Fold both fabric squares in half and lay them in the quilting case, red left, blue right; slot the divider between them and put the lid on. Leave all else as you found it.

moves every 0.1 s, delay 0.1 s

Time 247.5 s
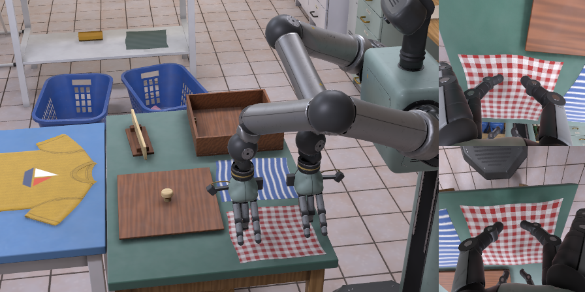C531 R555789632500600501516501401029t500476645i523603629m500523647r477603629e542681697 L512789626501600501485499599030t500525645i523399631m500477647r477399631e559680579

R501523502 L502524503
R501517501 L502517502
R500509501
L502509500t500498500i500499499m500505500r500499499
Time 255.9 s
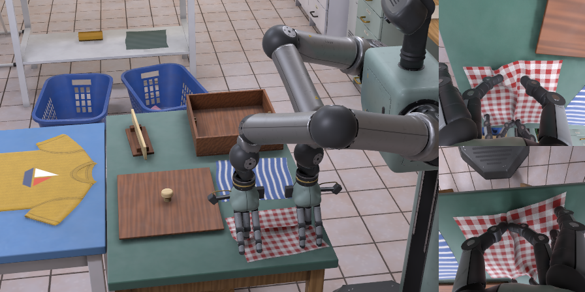C531 R554797633500600501515501401000t500483643i523578645m500500641r477579645e540688695 L513791622500600503485497599029t500524645i523398629m500477647r477400631e559685572

hold
Lr500497497
L501499500
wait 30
L501501500
L501505498
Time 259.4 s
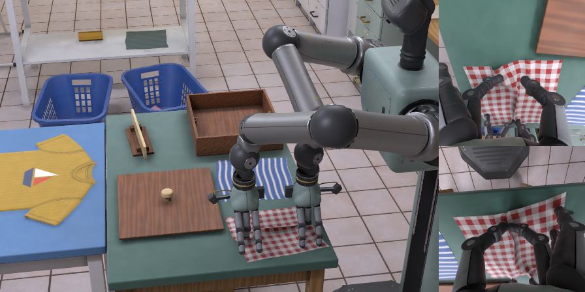C531 R554797633500600501515501401000t500483643i523578645m500500642r477579645e540688695 L513791622500600503485497599030t500524645i523398629m500477647r477400631e559685573

L501509496
L501511497
L501511500
L501508501
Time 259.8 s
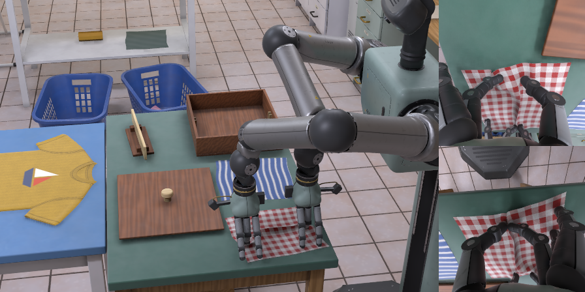C531 R554797633500600501515501401000t500483643i523578645m500500642r477579645e540688695 L513795621500600502485498599029t500524645i523398629m500477646r477400631e559687572

L500506502
L500505501
L500504501t500499500m500502500r500498498
L500503501t500494499i500503503m500508499r500500499
Lt500490497i500506505m500514496r500503502
